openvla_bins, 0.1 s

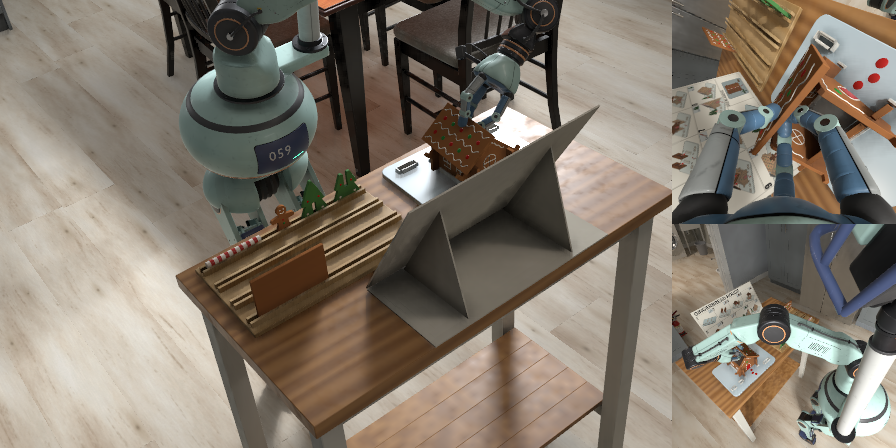R 262 -201 1734, -53 84 8, 61 33 72, 1, tips 0 -13 146, 4 4 145, -6 5 144. Base. Camera 1080, -12 -77 -62

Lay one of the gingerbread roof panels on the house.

129 130 131 127 127 127 35 128 128 128 128 128 128 128 128 128 128 128 128
